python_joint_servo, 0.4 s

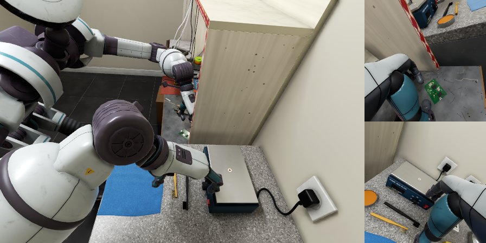R joints 64 81 -5 122 75 -83 32, 633 -458 225, 0 0 -100, 100 0 0, 119, tips 21 -14 152, 30 130 154, 6 130 155. L joints 105 34 -71 113 67 -67 23, 679 -68 50, -7 -5 -100, -59 80 0, 27, tips 24 -25 133, 25 -91 135, 9 -54 93. Torso joints 272. Camera 590 -657 647, 7 71 -70, 100 -3 8
right.servo_j([1.114, 1.416, -0.081, 2.127, 1.305, -1.441, 0.567])
right.gripper.move(0.119)
right.move_thumb(0.021, -0.014, 0.152)
right.move_index(0.030, 0.130, 0.154)
right.move_middle(0.006, 0.130, 0.155)
left.servo_j([1.837, 0.601, -1.235, 1.973, 1.168, -1.167, 0.401])
left.gripper.move(0.027)
left.move_thumb(0.024, -0.025, 0.133)
left.move_index(0.025, -0.091, 0.135)
left.move_middle(0.009, -0.054, 0.093)
torso.move(0.272)

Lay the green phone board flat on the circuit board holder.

left.servo_j([1.813, 0.578, -1.237, 2.044, 0.935, -1.283, 0.778])
